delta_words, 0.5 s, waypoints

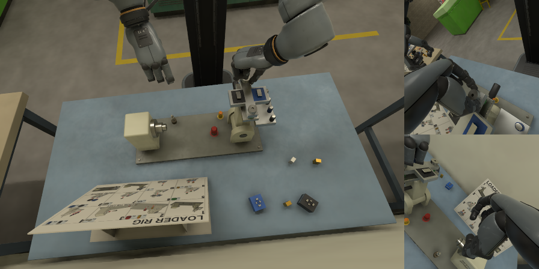R -132 434 370, 0 100 0, 35 0 -94, 17, tips 17 23 107, 26 69 109, 6 44 75, -13 40 66. L 101 474 384, 0 100 -1, 91 0 -42, 9, tips 16 -27 123, 25 -61 125, 6 -45 63, -14 -43 56. Base. Camera 752, -5 92 40, 100 5 0

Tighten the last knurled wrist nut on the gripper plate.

R right 0 tipaway 0 close 1t500500500i500500500m500500499r500500500 L left 2 down 1 away 1 cw 25 close 9t501488498i499513496m500500500r500500500 B500500500
